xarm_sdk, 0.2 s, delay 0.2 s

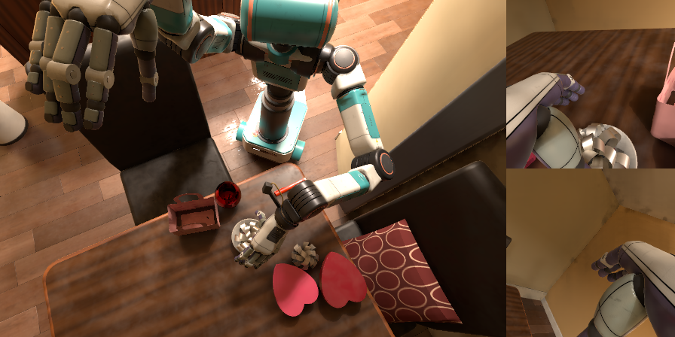R 682 -55 601, 64 9 -76, 76 11 65, 93, tips 15 -10 122, 21 103 119, 4 105 123, -13 105 119, -28 101 98. L 706 102 85, 2 -46 -89, -100 4 -4, 93, tips 15 23 116, 22 -116 111, 4 -118 115, -12 -118 111, -29 -113 90. Camera 792 126 839, -35 -10 -93, -34 94 3
right.set_servo_cartesian([681.9, -54.7, 601.1, 139.8, 0.1, 98.0])
right.set_gripper_position(850)
right.move_thumb(14.8, -9.7, 122.0)
right.move_index(21.3, 103.4, 119.1)
right.move_middle(3.9, 105.1, 122.9)
right.move_ring(-12.6, 105.4, 119.5)
right.move_little(-28.4, 101.5, 98.4)
left.set_servo_cartesian([706.3, 102.1, 85.3, -177.6, -27.2, -93.2])
left.set_gripper_position(850)
left.move_thumb(14.7, 23.4, 115.6)
left.move_index(21.7, -116.0, 111.1)
left.move_middle(3.9, -117.7, 115.4)
left.move_ring(-12.4, -118.5, 111.4)
left.move_little(-28.6, -112.9, 89.8)

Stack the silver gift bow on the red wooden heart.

right.set_servo_cartesian([681.9, -54.8, 601.1, 139.8, 0.1, 98.0])
left.set_servo_cartesian([708.2, 113.8, 130.7, -177.7, -27.2, -93.2])
left.set_gripper_position(846)
left.move_thumb(14.8, 23.5, 115.6)
left.move_index(21.7, -117.0, 110.1)
left.move_middle(3.9, -118.6, 114.4)
left.move_ring(-12.4, -118.5, 111.5)
left.move_little(-28.6, -113.9, 88.8)
